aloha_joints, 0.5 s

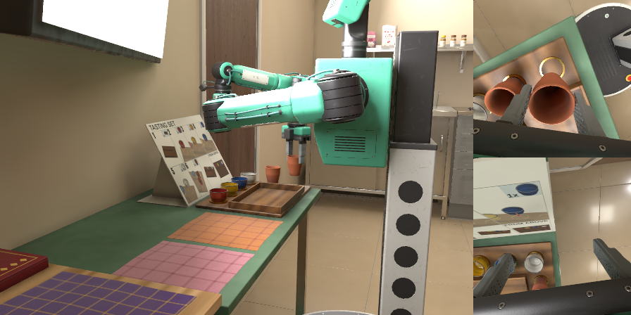R joints 90 57 -79 105 -87 101 -132, 563 -321 233, 0 0 -100, 0 -100 0, 110. L joints 80 -19 -91 104 81 -95 -7, 253 -224 123, -1 0 -100, -76 65 1, 56. Torso joints 550. Base. Camera -3 1444 423, 27 -95 -17, -96 -28 1
[1.393, -0.337, -1.585, 1.815, 1.421, -1.654, -0.129, 0.51, 1.569, 0.998, -1.376, 1.838, -1.523, 1.759, -2.297, 1.00, 0.550, 0.000, 0.000, 0.000]

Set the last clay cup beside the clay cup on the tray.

[1.349, -0.356, -1.653, 1.784, 1.369, -1.606, -0.142, 0.42, 1.569, 0.998, -1.376, 1.838, -1.523, 1.758, -2.297, 1.00, 0.551, 0.000, 0.000, 0.000]
